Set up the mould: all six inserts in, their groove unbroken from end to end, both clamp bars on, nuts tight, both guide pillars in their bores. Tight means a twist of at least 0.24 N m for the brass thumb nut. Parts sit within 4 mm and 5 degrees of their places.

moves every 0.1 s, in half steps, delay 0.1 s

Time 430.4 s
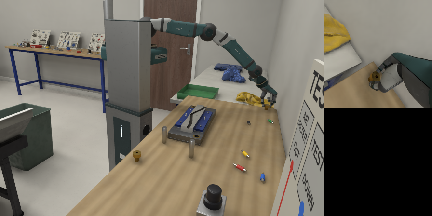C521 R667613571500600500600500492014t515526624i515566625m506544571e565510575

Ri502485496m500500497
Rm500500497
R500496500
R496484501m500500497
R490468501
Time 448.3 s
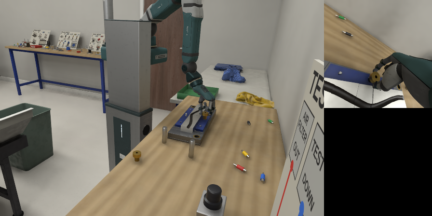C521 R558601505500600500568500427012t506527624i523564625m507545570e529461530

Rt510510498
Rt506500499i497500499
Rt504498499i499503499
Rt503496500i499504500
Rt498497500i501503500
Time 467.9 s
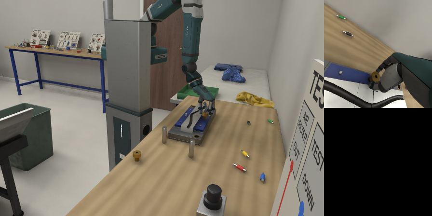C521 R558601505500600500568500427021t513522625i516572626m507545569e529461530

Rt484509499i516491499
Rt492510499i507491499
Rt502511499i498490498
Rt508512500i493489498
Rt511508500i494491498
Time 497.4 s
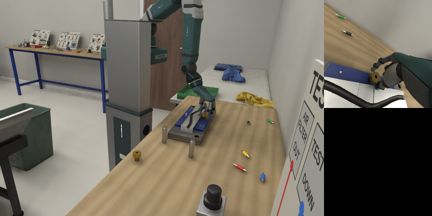C521 R558602505500600500568500427008t496531624i533562625m507545569e529462530

Rt511508500i494491498
Ri494492497
Rt511506499
Rt511506499i493493497
Rt513506499i492493497
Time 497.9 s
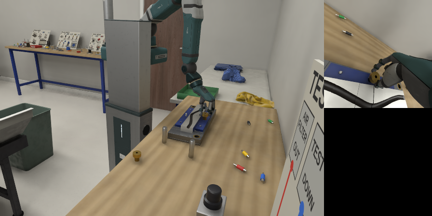C521 R558602505500600500568500427006t499532624i529561625m507545569e529462530

Rt515507498i492493497
Rt516508498i493493497
Rt516509498i493492497
Rt516510498
Rt513510498
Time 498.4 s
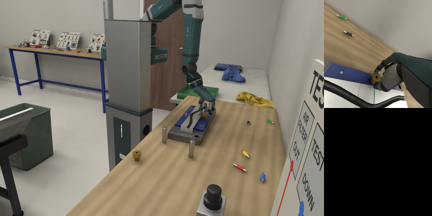C521 R558602505500600500568500427012t503528624i518566625m507545569e529462530

Rt512506499i499495498
Rt511498501i498503500
Rt511494501i498507500
hold
Rt502497500
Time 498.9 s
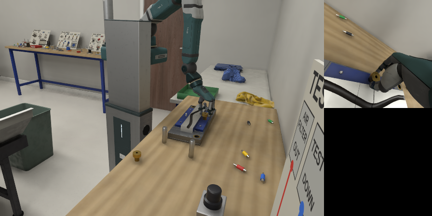C521 R558602505500600500568500427019t515523625i514570625m507545569e529462530

Rt499499500i500501500
Ri501500500
Rt501500500i501500500
Rt501500500m500499503
Rm499499505
Rt500499500i500501500
Rt500498500i500502500
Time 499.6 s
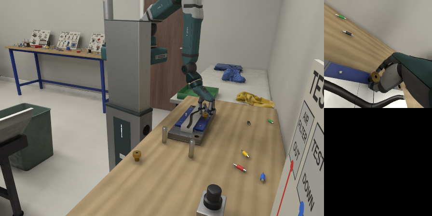C521 R558602505500600500568500427022t516521625i515572625m507544572e529462530

Rm500500501
R500502500
hold
R500502500
hold
R501502502
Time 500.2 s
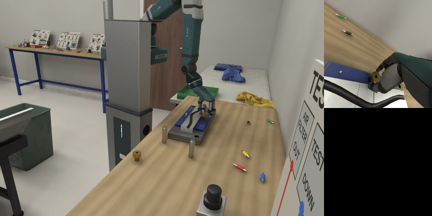C521 R558603505500600500568500427024t515520625i515574625m506543574e529462529

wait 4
R500502500
hold
R500500500
hold
hold
Rt499500500
hold
hold
Rt500505500i500496500
Ri500495500
Rt500505500
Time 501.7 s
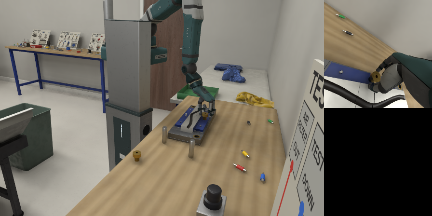C521 R558603505500600500568500427024t515520625i515574625m506543574e529462529

Rt500505500i500495500
Rt500505500i500495500
Rt500501500i500495500
Rt500503499i500498499
R500502500t501507498i501494498m500500498
Rt501512497i501490497m500500497
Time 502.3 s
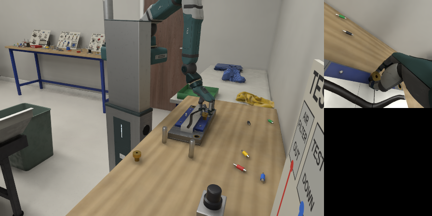C521 R558603505500600500568500427016t515525625i515568625m506543574e529462529

R500502500t501513497i501489497m500500497
Rm500500497
R500502500m500500497
Rm500500497
Rm500500497
hold
Rm500500497
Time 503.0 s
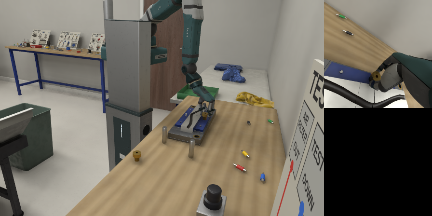C521 R558603505500600500568500427014t515526624i515567625m506544567e529462529

hold
R499504498m500500497
hold
R500502500
R500502500500500500500m500501499
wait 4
R500500500t501506499i501494499
Rt500501500i500499500
Rt500498500i500502500
Rt500496500i500504500
Rt500496500i500504500
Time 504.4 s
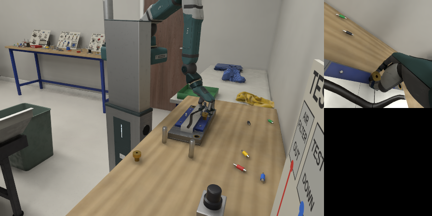C521 R558603505500600500568500427017t515525624i515568625m506545563e529462529

Ri500502500
hold
Rt500498500
R500500500498498501500
R500500500497494503500
R501500502493488506500
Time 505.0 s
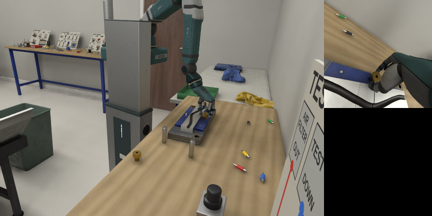C521 R558603505500600500569500427022t515521624i515572625m506545563e529462529

R502500501489482507500
R503498503488478509500
R501498504488478509500
R501500502488478509500i500501500m500499503
R501500502488478509500m500500506
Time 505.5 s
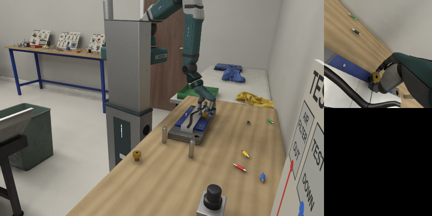C521 R558602505493599490580499440023t515520624i515572625m506545563e530462530

R501498502487480507500m500499507
R501498502491484506500i500501500m500500506
R501500502495490503500m500500505
R501500502496494501500m500500502
R501500502m500500502
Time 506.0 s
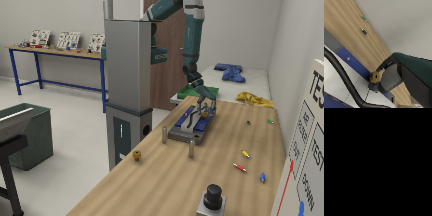C521 R558602505489597479588500453023t515520624i515573625m506544572e531462531

hold
hold
Rm500500501
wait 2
Rt500505500i500496500
hold
R500502500i500496500
Rt500504500i500496500
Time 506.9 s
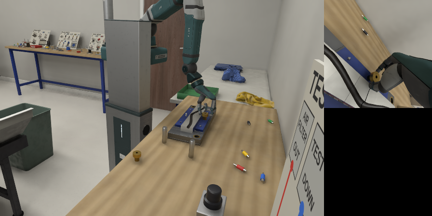C521 R558602505489597478589500454019t515523624i515571625m506543574e531462531

Rt500499500i500496500
Rt501500500i500499500
Rt501512497i501489497m500500499
R500500500t503526492i504477492m500500497
Rt504536486i506467486
Rm500500497
Ri505468486m500500497
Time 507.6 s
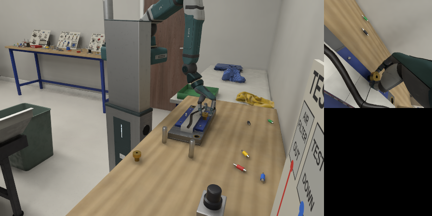C521 R558603505489597478589500454014t515526624i516567625m506543572e531463531

Rt505535486m500500497
Rm500500497
Rm500500497
hold
R499498498502502499500t506535486m500500497
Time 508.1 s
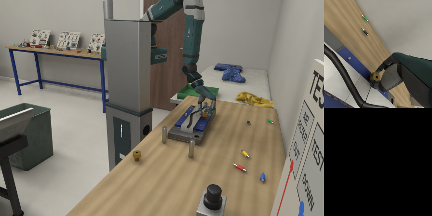C521 R558603505489597478589500454013t514526624i516566625m507543567e531463531

R499498498504506499500
R499500498506508498500
R499500498505508497500m500501498
R499498498505510497500
R499498498507510496500
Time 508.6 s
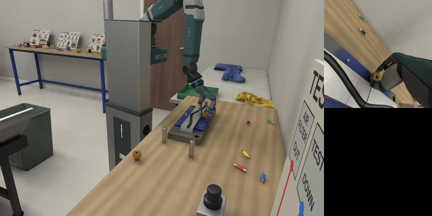C521 R558603505490598483586500449014t514526624i516566625m507544563e531462531

R499498496505510497500
R499498496505510497500
R499500498505510497500
R497500497505510497500
R497498497505510497500
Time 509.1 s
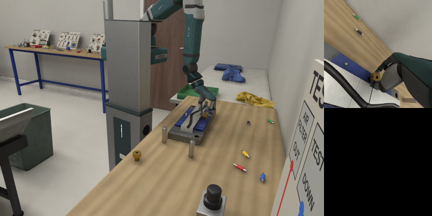C521 R558603506492599489581500442014t513526624i516566625m507544563e531462531

R497500497505510497500t508535486m500501500
R497500497505510497500
R498498499505510497500
R498498499505508497500
R498500499505508497500t509535485i505470487
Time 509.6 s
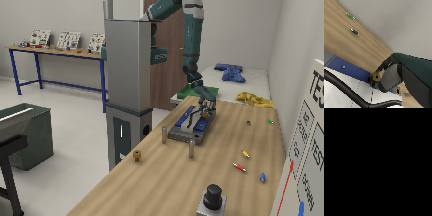C521 R558602505495600495576501435014t512526624i516566625m507545563e530462530

R498498499505510495500
R498498499505510495500
R498498499505510495500
R497498497505510497500
R497498497503508497500
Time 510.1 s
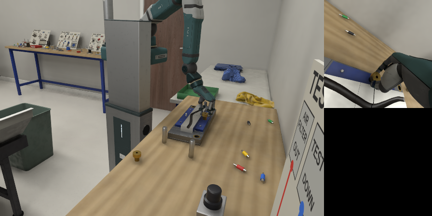C521 R558602505499600499570500429014t512527624i515566625m507545563e530462530

R497498497501506498500
R497500497501504498500t512535485
R498500499501504498500
R498500499501504498500
R497500497502504499500
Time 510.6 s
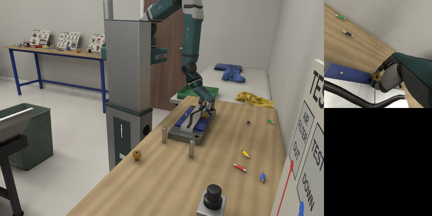C521 R558602505501600501567500426014t512527624i515566625m507545563e530462530

R497500497502504499500
R497500497501506498500
hold
R497500497501504498500
R497500497501504498500
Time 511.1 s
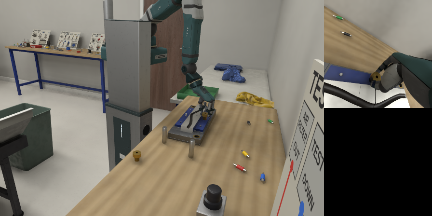C521 R558602505502600502565500424014t512527624i515566625m507545563e529462529

R497500497502504499500
R497500497502506499500
R497498497501506498500
R497498497501504498500
R497500497501504498500t513535485
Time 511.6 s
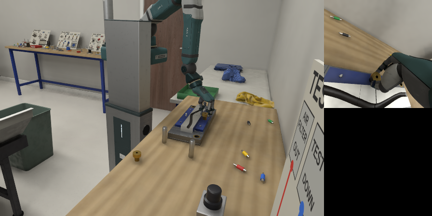C521 R558602505504600504563500422014t512527624i515566625m507545563e529462529

R497500497501506498500
hold
R497498497502504499500
R497498497502506499500
R497500497501506498500
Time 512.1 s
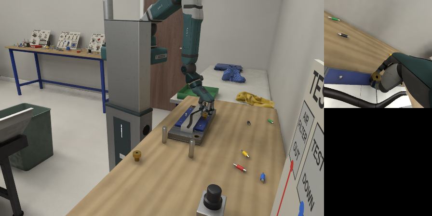C521 R558602505505600505561501420014t512527624i515566625m507545563e529462529

R495500497501506498500
hold
R495500497501504498500
R495500497501506498500t514535485i506471488
R495500497503508497500
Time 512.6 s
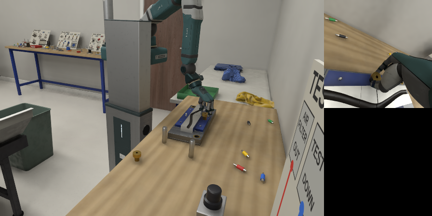C521 R558602505508600506558500419014t513527624i515566625m507545563e529462529

R495498497505510495500
R495500497505512495500
R495500497503510495500
R495500497501508496500
R495500497501506498500
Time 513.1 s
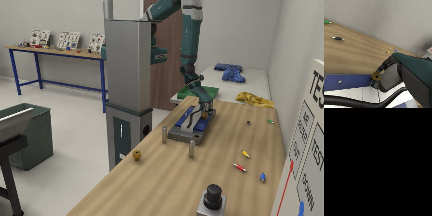C521 R558602505512599508552500415014t514527624i515566625m507545563e529463529

R497500497501506498500
R500500500500500500500
hold
hold
hold
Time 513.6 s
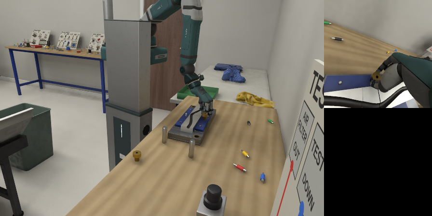C521 R558602505513599508552500414014t514527624i515566625m507545563e529463529

hold
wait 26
R498500499501506498500
R498500499503510495500
R498500499505510495500
R495500497505510495500
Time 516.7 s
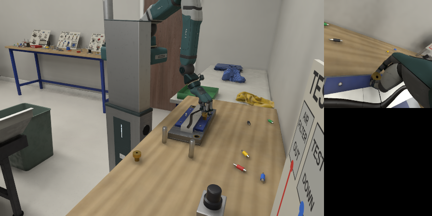C521 R558602505516598509548500412011t521529624i515566625m507545563e529463528

R493500498502510493500t502530487i506470488
R490498501502510493500t491525489i506468486
R487500506505510495500t490512495i506470486
R489500511505510495500t493503500i506472486
Rt494503500i506471486
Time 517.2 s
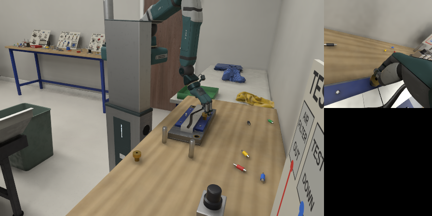C521 R559602504523597509540499408000t525558613i516558624m507545563e529464527

Rt494504499i506470485
Rt494505498
Rt494506497i506469484
R497498503500500500500
hold
R495498505t494507497i506470484
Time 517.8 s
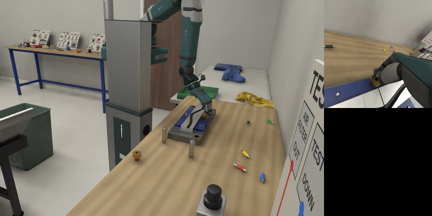C521 R559602503524597509539499408000t525558614i516557624m507545563e529464527

Ri506470484
Rt494508496
Rt494509495i506469483
Rt494504497i505474487m500500498
Rt493498500i503481492m500501497
Rt492491503i501488496
Rt490485506i497496500m500501498
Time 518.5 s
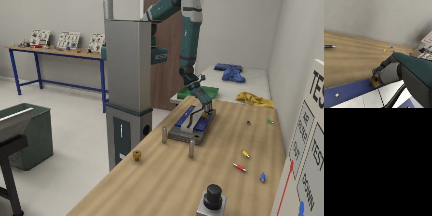C521 R559602503524597509538499408000t530555615i523555625m507546560e529464527

Rt486484506i492501501m500500501
Rm500498504
Rt493498502i502487495m500498506
Rt495510496i505474486
Rt496516492i507468481m500500501
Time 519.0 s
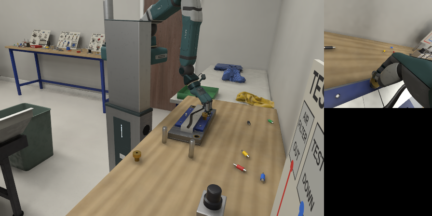C521 R560601503525596509538499408000t525551617i516556626m507544564e529464527

hold
Rt495514493m500500498
Rt494514493
Rm500500499
Rt494514493i506469482
hold
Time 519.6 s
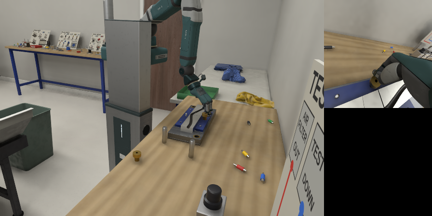C521 R560602503525596509538499408000t526555617i516554625m507545563e529464527

hold
Rt494512492i506470483m500501499
Rt493506496i504477489m500501497
Rt495500499i503482493m500500498
R494498508t495497501i502485495m500499500
R495496505t493487504i499496499m500499506
R497492505t491469505i497515501m500499511
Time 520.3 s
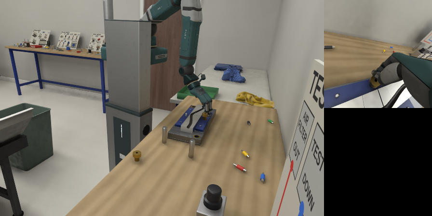C521 R560601503525596509538499408000t526553618i516556626m507545562e529464527

R495486505t492466505i498522501m500499507
R495486505499494502500t490463505i498522501
R499492502496488507500t491472502i498511500m499500502
R501496502492484510500t495488501i499502500
R501496502490480511500t500502501i500499500m500500503
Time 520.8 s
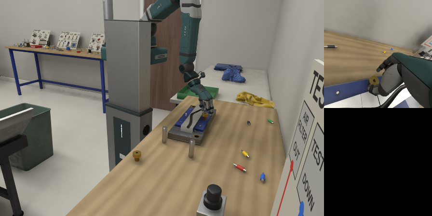C521 R559599504520598508544499410034t514511623i514578627m506543571e528461529

R499496504491478513500t502507501
R499498504491478513500t502507501m500500502
R501500504491480513500t501504500
R502500506491478513500
R500500506490478511500
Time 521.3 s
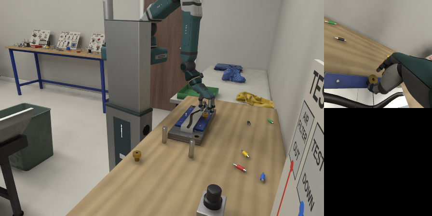C521 R558598504507600502561497421028t515518624i514577627m506543574e528459530

R498500507490480511500
R500500506491478513500
R499500504491478513500
R499500504490478511500
R500500506490478511500
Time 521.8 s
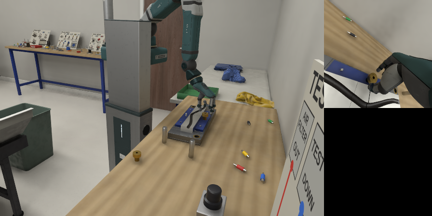C521 R557598506496600493576498435027t515518624i514577627m506543574e528459532

R499498504492482510500
R499500502494488508500
R499500502497492503500
R501500502499496502500
hold
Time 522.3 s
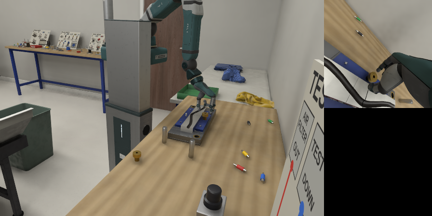C521 R557598506491599486584500446027t515518624i514577627m506543574e529458533

R500500500
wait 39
R501502498
R503506495
R502508493
R502508493
R501510496
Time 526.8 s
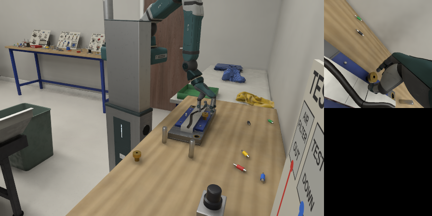C521 R557599505490599486584501446027t515518624i514577627m506543574e529459532

R499510498
R500510500
R500508500
R500506500
R500504500
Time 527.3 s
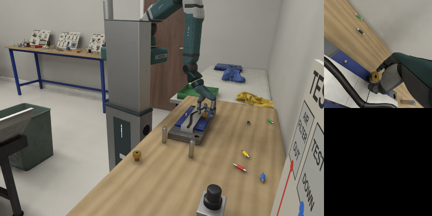C521 R558602505490599486584501446027t515518624i514577627m506543574e530462531

hold
hold
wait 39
Rt500509501i501486500
R500502500t500511501
Rt499511500i500489499
